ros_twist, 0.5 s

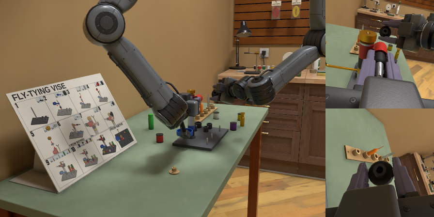R 317 -35 160, 97 4 -26, 25 -39 89, 42. L 188 120 168, 71 -70 0, -70 -71 0, 19. Base. Camera -839 594 424, 92 -32 -24, -33 -94 -3

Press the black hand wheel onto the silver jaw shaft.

right_twist: {linear: {x: -0.054, y: 0.068, z: 0.008}, angular: {x: -0.46, y: -0.19, z: 0.21}}
right_gripper: {position: 0.032}
left_twist: {linear: {x: 0.000, y: 0.000, z: 0.000}, angular: {x: 0.00, y: 0.00, z: 0.00}}
left_gripper: {position: 0.000}
cmd_vel: {linear: {x: 0.000, y: 0.000}, angular: {z: 0.000}}
